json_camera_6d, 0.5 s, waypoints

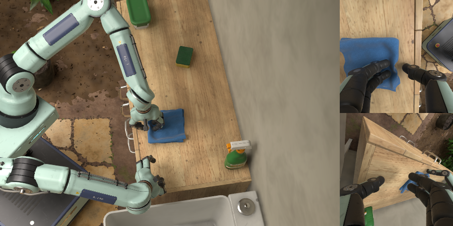R -57 230 1700, 18 -18 97, -53 -84 -6, 60, tips 0 -42 176, 15 40 178, -15 40 178. L -91 54 1828, 5 43 90, -99 15 -1, 29, tips 0 26 175, 15 -26 177, -15 -25 177. Camera 2509, 1 -44 -90
{"right": {"position": [-0.057, 0.230, 1.700], "rotation": [-0.827, 0.504, 0.248, -0.533, -0.844, -0.062], "gripper": 0.060, "thumb": [0.000, -0.042, 0.176], "index": [0.015, 0.040, 0.178], "middle": [-0.015, 0.040, 0.178]}, "left": {"position": [-0.091, 0.054, 1.828], "rotation": [0.144, 0.890, -0.432, -0.988, 0.153, -0.014], "gripper": 0.029, "thumb": [0.000, 0.026, 0.175], "index": [0.015, -0.026, 0.177], "middle": [-0.015, -0.025, 0.177]}}

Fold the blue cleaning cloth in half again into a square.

{"right": {"position": [-0.057, 0.230, 1.700], "rotation": [-0.827, 0.504, 0.248, -0.533, -0.844, -0.062], "gripper": 0.060, "thumb": [0.000, -0.042, 0.176], "index": [0.015, 0.040, 0.178], "middle": [-0.015, 0.041, 0.178]}, "left": {"position": [-0.084, 0.053, 1.828], "rotation": [0.144, 0.889, -0.435, -0.986, 0.168, 0.015], "gripper": 0.016, "thumb": [0.000, 0.021, 0.177], "index": [0.015, -0.018, 0.178], "middle": [-0.015, -0.017, 0.178]}}
